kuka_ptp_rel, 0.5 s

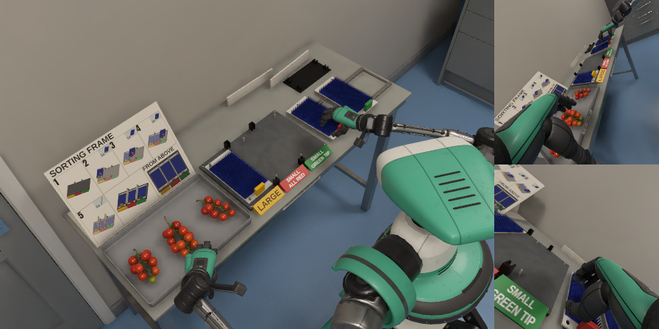R joints 15 69 -14 125 25 -42 49, 553 -279 949, 49 6 -87, 86 10 49, 37, tips 15 21 124, 21 72 125, 4 73 125, -13 73 121, -27 75 109. L joints 78 113 -61 110 136 -65 -51, 382 419 1065, 12 -13 -98, -69 70 -17, 96, tips 15 12 123, 21 -106 124, 4 -106 125, -13 -107 122, -28 -104 102. Torso joints 231. Base. Camera -116 697 2189, 48 -41 -78, -70 -72 -5

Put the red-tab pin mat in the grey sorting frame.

R: PTP_REL {A1 -27.80, A2 9.39, A3 26.04, A4 -4.59, A5 8.16, A6 13.17, A7 -1.03}
R: GRIP(37.1)
